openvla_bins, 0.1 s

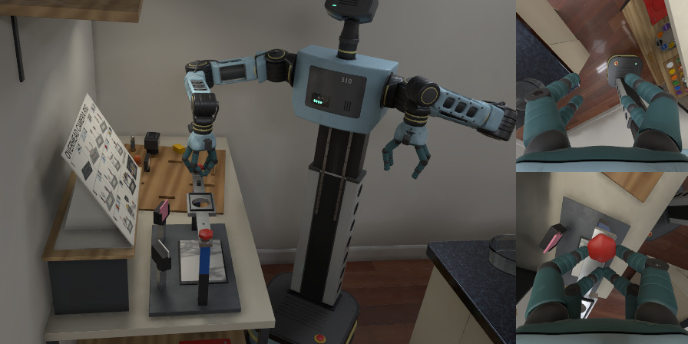R -181 -6 1549, -9 88 46, 85 -17 50, 31, tips 18 -23 131, 19 24 131, -19 7 131, -19 -3 131. L 401 -12 1359, -9 88 46, -89 -28 37, 60, tips 19 38 131, 19 -38 131, -19 -37 131, -19 38 131. Base. Camera 978, 9 -88 -46

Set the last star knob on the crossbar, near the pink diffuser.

127 129 128 127 141 135 35 128 129 128 128 127 128 128 127 128 128 129 128 128 128 128 128 128 128 138 128 128 128 128 128 128 128 128 128 128 128 128 128 128 128
